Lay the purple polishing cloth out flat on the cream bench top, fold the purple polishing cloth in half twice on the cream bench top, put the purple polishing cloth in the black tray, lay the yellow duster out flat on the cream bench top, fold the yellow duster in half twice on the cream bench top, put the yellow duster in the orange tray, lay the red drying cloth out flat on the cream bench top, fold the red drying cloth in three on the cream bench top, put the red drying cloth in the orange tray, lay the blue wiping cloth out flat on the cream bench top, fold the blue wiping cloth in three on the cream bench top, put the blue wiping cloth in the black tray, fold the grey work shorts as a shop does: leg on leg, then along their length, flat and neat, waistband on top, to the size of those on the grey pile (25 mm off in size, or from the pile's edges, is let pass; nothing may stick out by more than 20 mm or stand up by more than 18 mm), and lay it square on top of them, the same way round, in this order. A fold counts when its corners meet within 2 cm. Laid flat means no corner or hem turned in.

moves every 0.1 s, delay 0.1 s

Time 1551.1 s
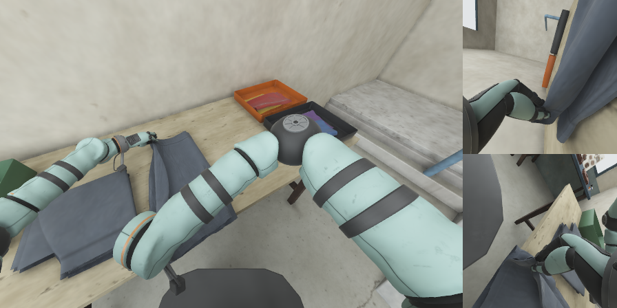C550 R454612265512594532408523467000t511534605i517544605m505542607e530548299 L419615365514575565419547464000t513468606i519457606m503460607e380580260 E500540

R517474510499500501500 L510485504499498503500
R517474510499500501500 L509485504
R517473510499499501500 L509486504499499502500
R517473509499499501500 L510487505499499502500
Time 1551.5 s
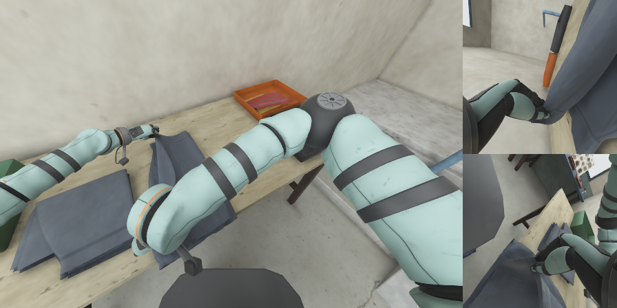C550 R461600270509595530408520466000t511534605i517544605m505542607e540540302 L423608368510576564419544462000t513468606i519457606m503460607e379572263 E500540

R518475509499500501500 L510487505
R518476509499500501500e526490502 L510487505499499501500e502480511
R517476509499500501500 L510487505499499502500
R517476509499499501500 L510488505499499502500t501483494i498510496
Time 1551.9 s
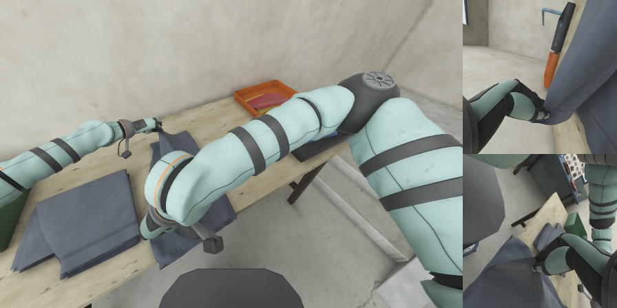C550 R469588275507595529408517465000t511534605i517544605m505542607e552533303 L427603370508577563418541460000t513468606i519457606m503460607e379564268 E500540

R518476509499499502500 L510488505499499502500t501484495i498509497
R519476510499500502500 L511488505500499502500
R520477510499500501500 L512489505500499502500
R520476510499500501500 L512489505499499502500
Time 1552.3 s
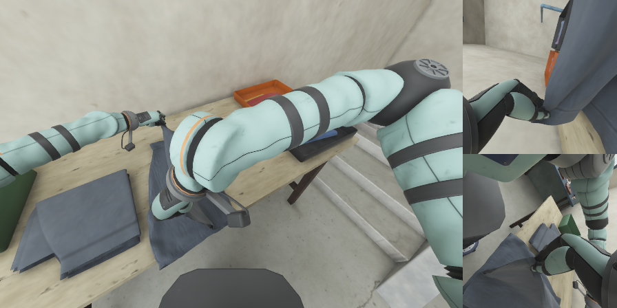C550 R477575280504596527408514464000t511534605i517544605m505542607e567528302 L431597373504578563418538458000t512468606i518457606m503460607e381554273 E500540

R519476510499499501500 L512489505
R520478510498499502500 L512490505499499502500
R521481511498500502500 L513492506499499503500e512474514
R518486510499500501500 L512494505499499502500t502483494i499511496
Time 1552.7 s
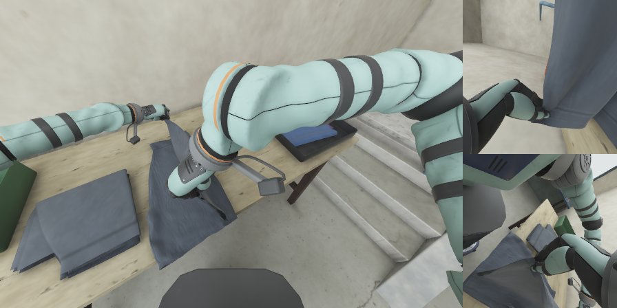C550 R485566284501597525408511463000t511534605i517544605m505542607e576526300 L436593376501579562418536456000t512468606i518457606m503460607e384547277 E500540

R514490507499500501500 L508495503499499502500
R507494503 Lt502484494i499510496
R502499500
Lt501484495
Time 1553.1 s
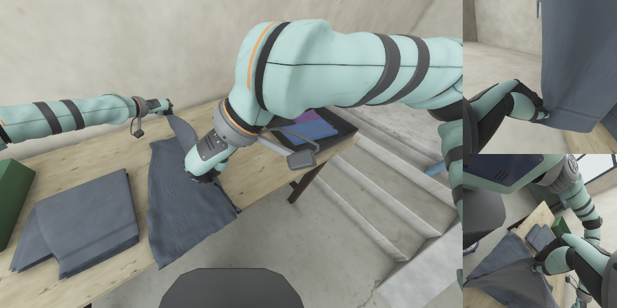C550 R490560287499597524408508463000t511534605i517544605m505542607e583525297 L439590377499579561417533455000t513468606i519457606m503460607e387539280 E500540

hold
hold
hold
hold
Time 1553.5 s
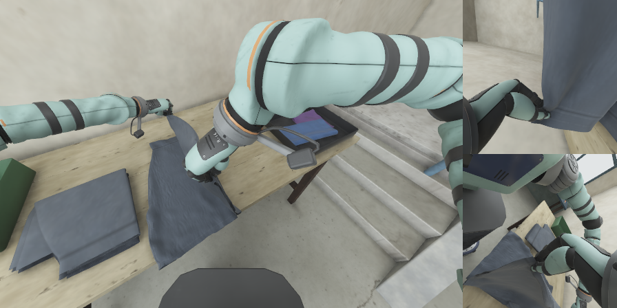C550 R490560288499597524408508463000t511534605i517544605m505542607e583525297 L439590377499579561417533455000t513469606i519458605m503460607e387539280 E500540

hold
R500500498
hold
hold
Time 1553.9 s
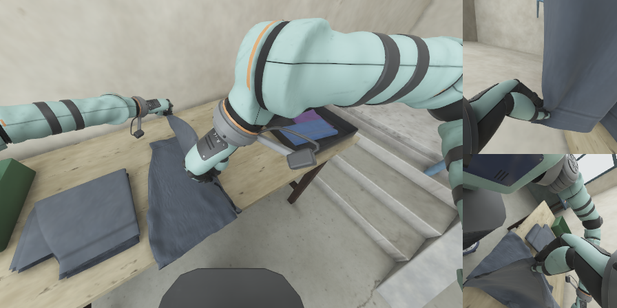C550 R490560287499597524408508463000t511534605i517544605m505542607e583525297 L439590377499579561417533455000t513469606i519458605m503460607e387539280 E500540

hold
R500501498
R498503497 L500501498
R496505495 L499503498500500499500
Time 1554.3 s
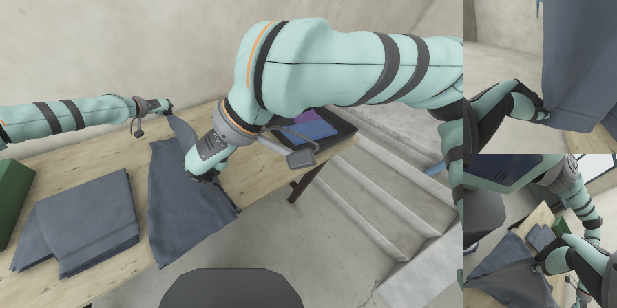C550 R490560287499597524408508463000t511534605i517544605m505542607e582525297 L439590377499580561417533455000t513469606i519458605m503460607e387539280 E500540

R494508493501499500500 L498505497
R493511491 L496506495501500499500
R492513491501500499500 L496507495
R492514492 L497508496501501499500
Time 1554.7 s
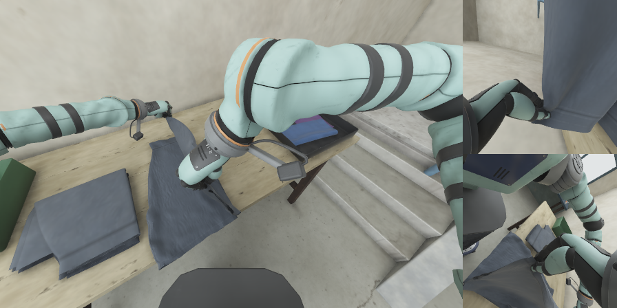C550 R487564285499597525408509462000t511534605i517544605m505542607e579526299 L437592376500579561418534455000t513469606i519458605m503460607e386542279 E500540

R492514493501500499500 L496507496501501498500
R492515493501500499500 L495507496t501482494m501506496
R492515493501501499500 L496507496501501499500t501483495
R493514494 L496508496501501499500
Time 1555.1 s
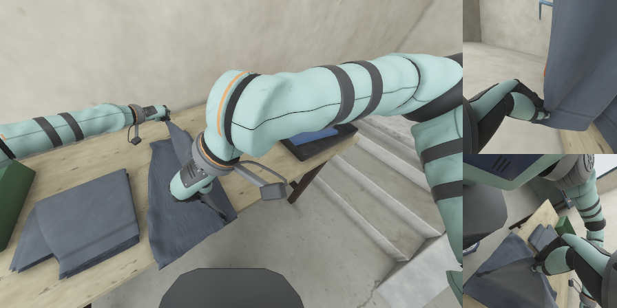C550 R484570282501597526408511462000t511534605i517544605m505542607e574527300 L435595375502579561418536456000t513469606i519458605m503460607e383548276 E500540

R493515494501500499500 L496508496501501499500
R493515494501500499500 L497507497
R494512495 L497506497501500499500
R496508496 L498504497
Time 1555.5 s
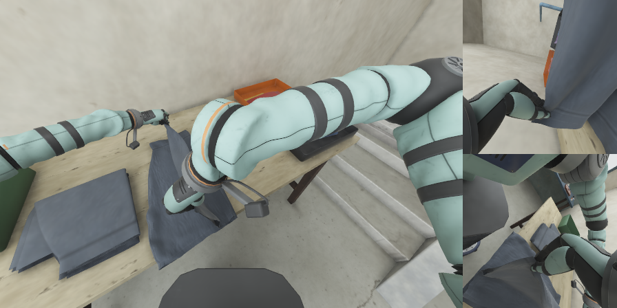C550 R480576280503596527408513463000t511534605i517544605m505542607e568529302 L433598374504578562418538457000t513468606i519457606m503460607e382554274 E500540

R498505497
L500501499
hold
L501500499
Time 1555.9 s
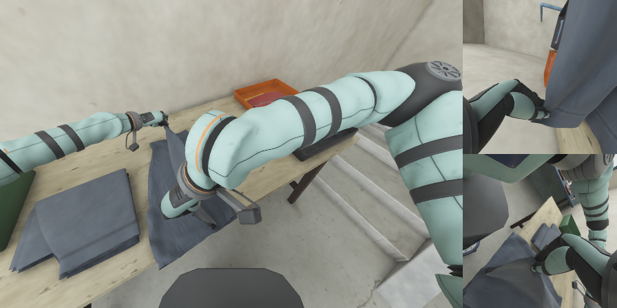C550 R479578279503596527408513463000t511534605i517544605m505542607e566530303 L432599373504578563418539458000t513468606i519457606m503460607e381556273 E500540

hold
hold
R502500499
hold
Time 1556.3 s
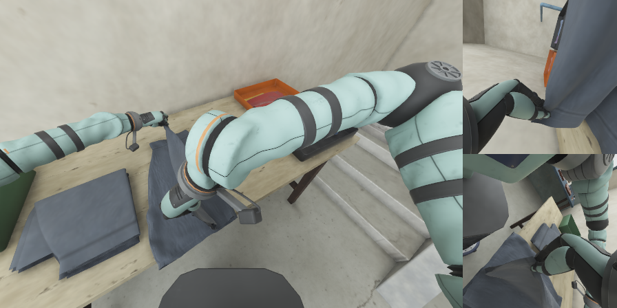C550 R479578279503596527408513463000t511534605i517544605m505542607e566530303 L433599373504578563418539458000t513468606i519457606m503460607e381556273 E500540

hold
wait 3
R499504498501500499500 L499502498500501500500
R497508497 L497504497
R494512495501501499500 L496506496500501499500
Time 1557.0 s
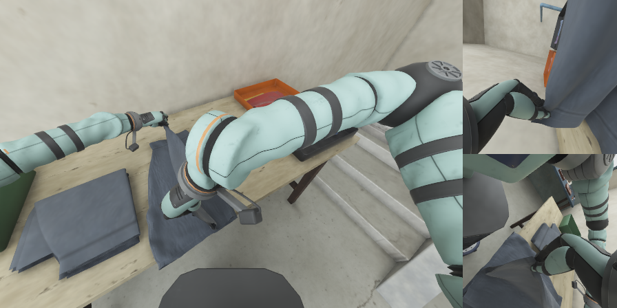C550 R478579279504596527408514463000t511534605i517544605m505542607e566530303 L432600373505578562418539458000t513468606i519457606m503460607e381557273 E500540

R493516493 L495507496501501499500
R492518493501500499500 L494509495501501499500
R493518494501500498500 L494509496501501499500
R493517494 L494508496501501499500
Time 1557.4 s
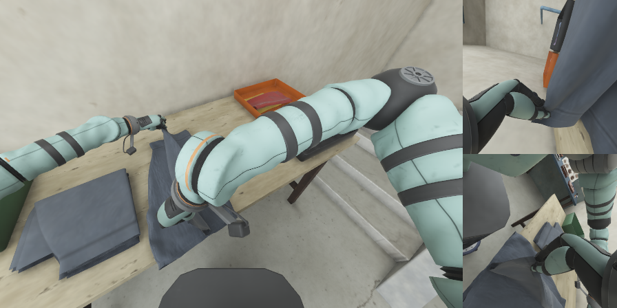C550 R475585277505596529408516464000t511534605i517544605m505542607e560533303 L430603371507578563418540459000t513468606i519457606m503460607e380563270 E500540

R492516494501501499500 L495508496
R492516493501501499500 L495508496501500499500
R492517493 L495508496
R491516493501500499500 L496508496501501499500
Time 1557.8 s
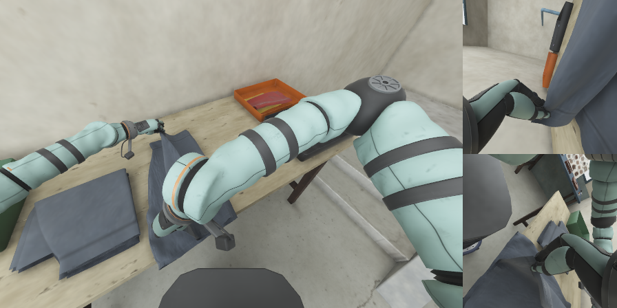C550 R472593275508595530408519465000t511534605i517544605m505542607e553536304 L427606370509577564418542461000t513468606i519457606m503460607e380568267 E500540

R491515493 L496507496
R491516494 L496507496
R491517494500500500500 L496507496500501499500
R491516493501501499500 L496507496
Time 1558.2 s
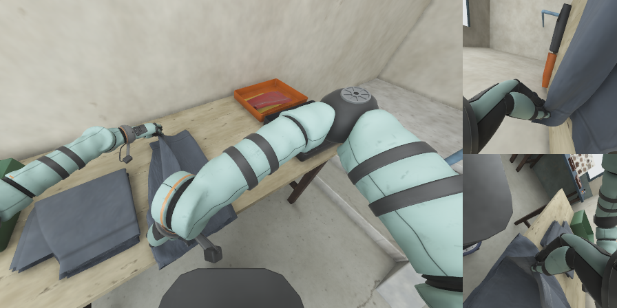C550 R467600273509595530408520466000t511534605i517544605m505542607e547540303 L425610369510576564418543462000t513468606i519457606m503460607e380573265 E500540

R491516493 L496508495501500499500
R491516493501500499500 L496508496501500499500
R491516493501500499500e487513496 L496508497501501499500
R492517493501500499500 L496508497501501499500
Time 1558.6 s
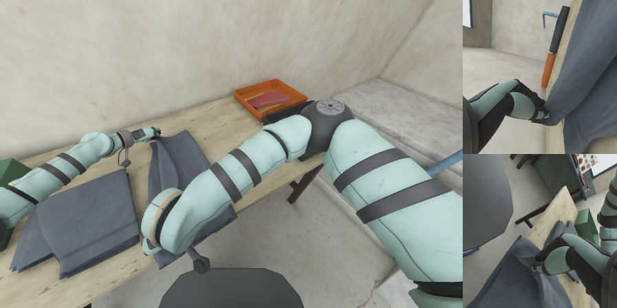C550 R463607270511594531408522467000t511534605i517544605m505542607e540545302 L423613367512576564419545463000t513468606i519457606m503460607e380577263 E500540

R492517493501500499500 L496509496501501499500
R490516493501500499500 L496510496
R490516492501501499500 L497509496501501499500
R490515492501501499500 L496508496501501498500
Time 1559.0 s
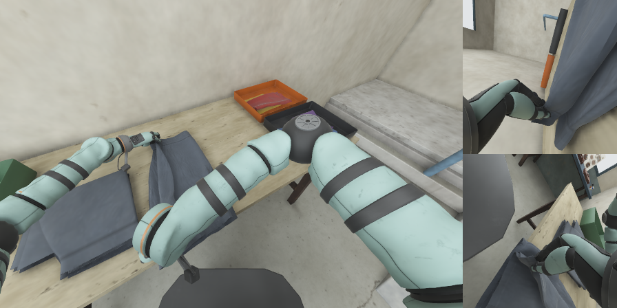C550 R458614268514594532409525467000t511534605i517544605m505542607e533551300 L421617366514575565419546465000t513468606i519457606m503460607e382582261 E500540

R491514493501500499500 L497508496
R493511494501500499500 L498507497501500499500
R495507495 L498505498
R498504497
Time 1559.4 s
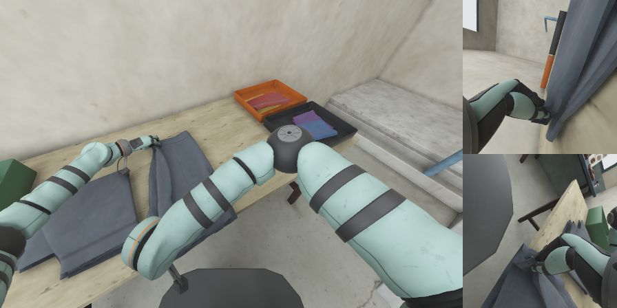C550 R454620265516593533409527468000t511534605i517544606m505542607e527554297 L419621365517573566420549466000t513468606i519457606m503460607e383586260 E500540

R500502498 L501501499500501500500
hold
hold
R500499498500500502500
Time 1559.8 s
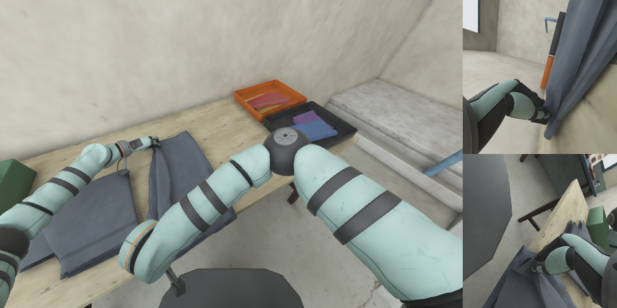C550 R453621264516593534409527468000t511534605i517544606m505542607e526555297 L419621365518573566420549467000t513468606i519457606m503460607e384587259 E500540

R498498496499501503500
R496497494498501504500
R494496493498501505500
R493499493499501504500
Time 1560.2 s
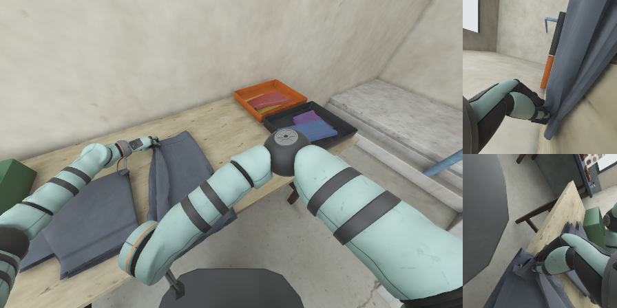C550 R452620263512594532408523469000t511534605i517544605m505542607e527556297 L419621365518573566420549467000t513468606i519457606m503460607e384587260 E500540

R494503494499500503500
R497505496496498506500
R499504498493497509500
R501503500493498508500
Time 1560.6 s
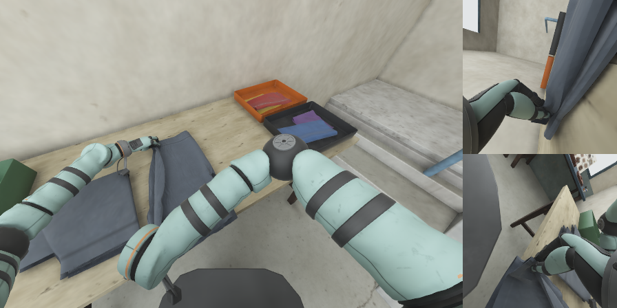C550 R449621261506596528407515468000t511534605i517544605m505542607e528560297 L419621365518573566420549467000t513468606i519457606m503460607e384587260 E500540

R501503500495498506500
hold
hold
R501501499500500501500
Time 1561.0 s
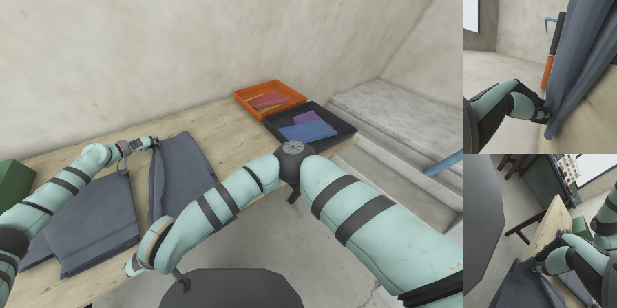C550 R448621261496598521407504464000t511534605i517544605m505542607e533565298 L419621365518573566420549467000t513468606i519457606m503460607e384587259 E500540

hold
R501501499
R500501498t504525489
R496503496t503515494i500492497m498496496
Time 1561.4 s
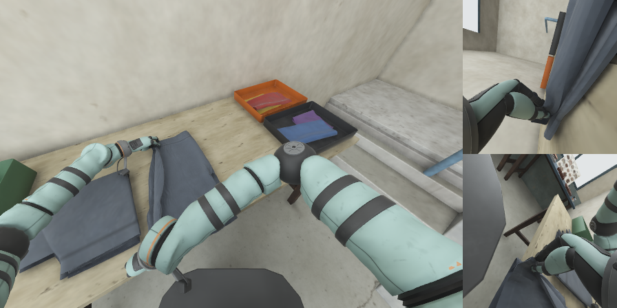C550 R448621261496598521407503464000t511534605i517544605m505542607e533565298 L419621365517573566420549467000t513468606i519457606m503460607e384587259 E500540

R492504495499500500500t502497499i501507500m499510498
R493503495498500501500t502484500i501517500m499518499
R496502496498499504500t502481499i501518499m500515498
R497501498497499505500t502482499i501514499m500512499
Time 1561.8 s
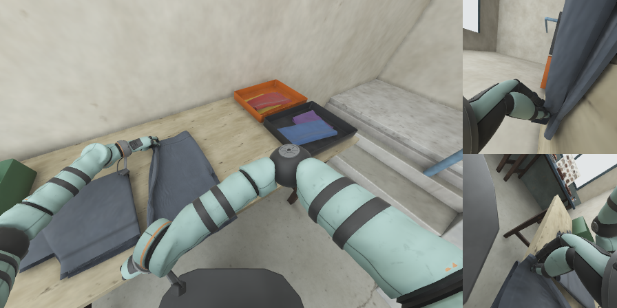C550 R446622259495598519407503464008t512530605i517550606m504551606e531566297 L419621365518573566420549467000t513468606i519457606m503460607e384587260 E500540

R498501498497499505500t501491500i500505500m500505500
R498501497497499505500t500498500
R498502497497499505500t499502500
R496501496498499504500
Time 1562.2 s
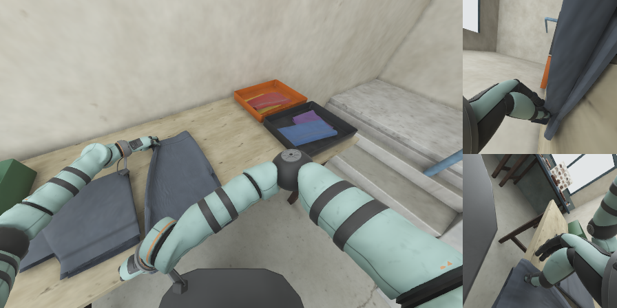C550 R444623258488598515407494463036t513514604i518563605m504562605e534570296 L419621365518573566420549467000t513468606i519457606m503460607e384587260 E500540

R495501495498499503500t500502500
R496501496
hold
hold
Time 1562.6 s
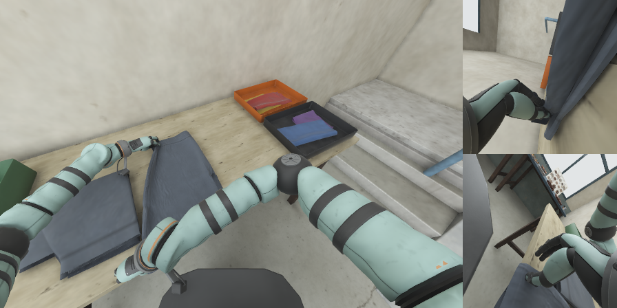C550 R442623257483598512408489462034t512516604i518563605m504562606e534573296 L419621365518573566420549467000t513468606i519457606m503460607e384587260 E500540

hold
R501500500
R501495501
R501488502
R503484507
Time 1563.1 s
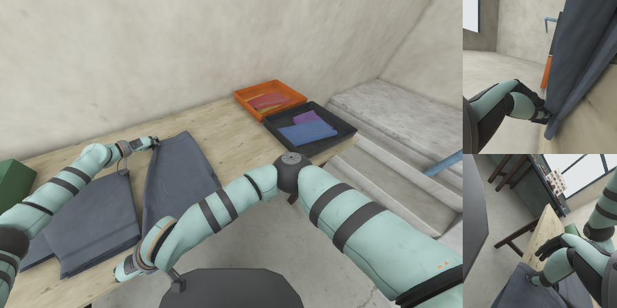C550 R442621257483598512408489462033t513516604i518563605m504562606e534572296 L419621365518573566420549467000t513468606i519457606m503460607e384587260 E500540

R505482514
R507484519
R507486521
R508487523
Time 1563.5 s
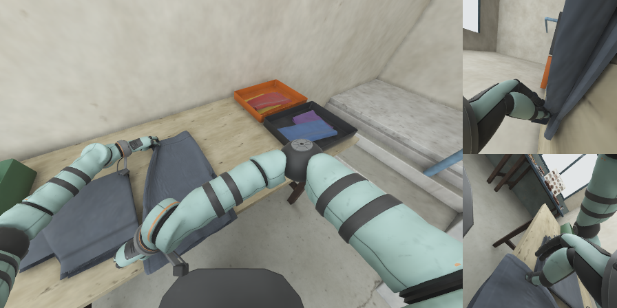C550 R444613264483598512408489462033t513517604i518563605m504562606e537565299 L419621365518573566420549467000t513468606i519457606m503460607e384587260 E500540

R509487523
R508489519
R506493513
R504497506
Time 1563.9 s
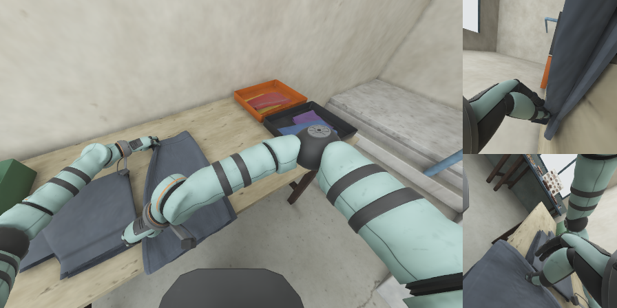C550 R447608273483598512408489462033t513517604i518563605m504562606e543558302 L419621365518573566420549467000t513468606i519457606m503460607e384587259 E500540

hold
hold
R501501499
L501500499499500501500i498509497m501506497
L499499499497502504500t501492497i498502499m500499499
